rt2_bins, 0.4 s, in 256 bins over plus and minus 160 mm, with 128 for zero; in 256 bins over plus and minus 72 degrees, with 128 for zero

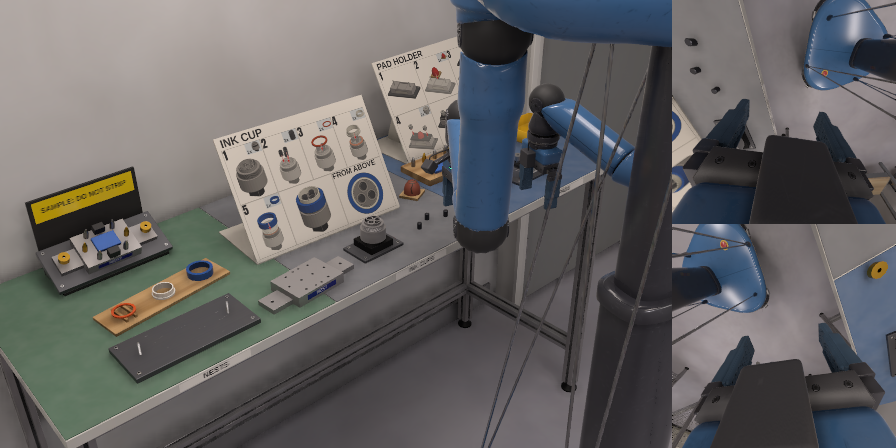R 365 -135 117, 0 1 -100, 100 -9 0, 94. L 382 61 118, 0 1 -100, -100 9 0, 94. Base. Camera -909 895 968, 80 -33 -50, -41 -91 -5

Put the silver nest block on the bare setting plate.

0 128 128 128 128 128 128 0 128 128 128 128 128 128 0 160 200 142
